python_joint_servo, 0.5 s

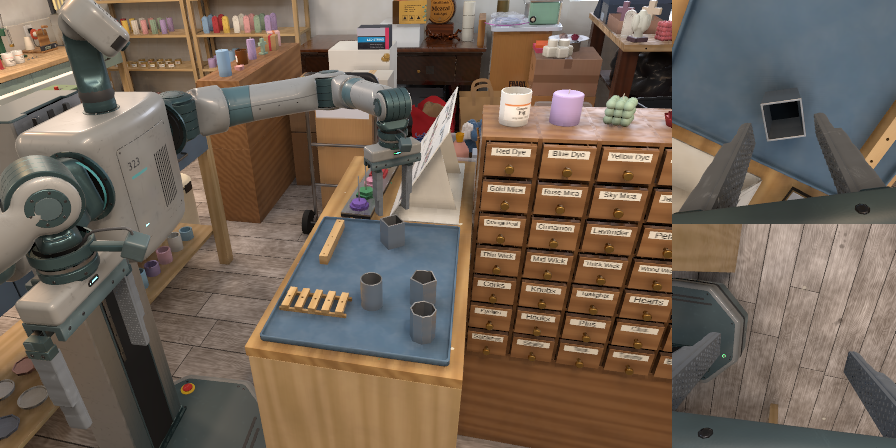R joints 103 94 -70 135 -66 113 -134, 306 -472 238, 0 0 -100, 0 -100 0, 128. L joints 88 43 -81 102 90 -97 2, 607 235 115, 0 0 -100, -84 -54 0, 62. Torso joints 687. Camera 703 -872 715, -18 85 -50, 98 18 -6
right.servo_j([1.794, 1.638, -1.221, 2.358, -1.155, 1.974, -2.338])
right.gripper.move(0.128)
left.servo_j([1.530, 0.749, -1.421, 1.788, 1.569, -1.693, 0.036])
left.gripper.move(0.062)
torso.move(0.687)

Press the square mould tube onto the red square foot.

left.servo_j([1.503, 0.751, -1.430, 1.789, 1.544, -1.668, 0.032])
